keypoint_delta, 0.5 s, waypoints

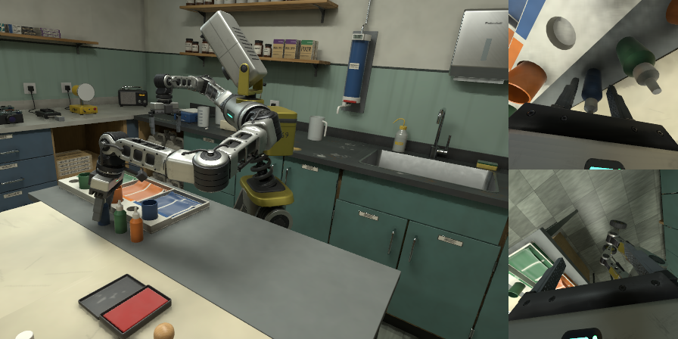R -368 304 1389, 6 100 -6, 76 0 65, 109. L -403 427 824, -24 97 0, 1 0 -100, 52. Base. Camera 466, 2 31 95, 100 -7 0

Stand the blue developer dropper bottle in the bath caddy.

R500500500 L500501500500500505500500495 B500500500
